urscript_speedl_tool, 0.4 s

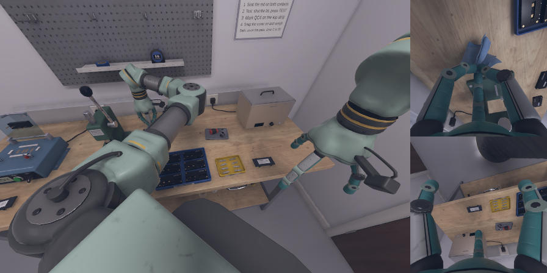R 251 297 173, 0 100 0, -83 0 56, 142, tips 0 -82 147, 71 41 147, -71 41 147. L -283 459 543, 0 100 -2, 42 -2 -91, 2, tips 0 6 148, 9 -7 146, -8 -6 147. Camera 594, 0 72 70, 100 0 0

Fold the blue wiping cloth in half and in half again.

speedl(in_tool([0.000, 0.000, 0.000, 0.00, 0.00, 0.00]), a=5) # right
rq_move(0) # right
set_thumb([0.000, 0.000, 0.000]) # right
set_index([0.000, 0.000, 0.000]) # right
set_middle([0.000, 0.000, 0.000]) # right
speedl(in_tool([-0.004, 0.000, 0.000, 0.00, 0.00, 0.00]), a=5) # left
rq_move(238) # left
set_thumb([0.000, 0.000, 0.000]) # left
set_index([0.000, 0.000, 0.000]) # left
set_middle([0.000, 0.000, 0.000]) # left
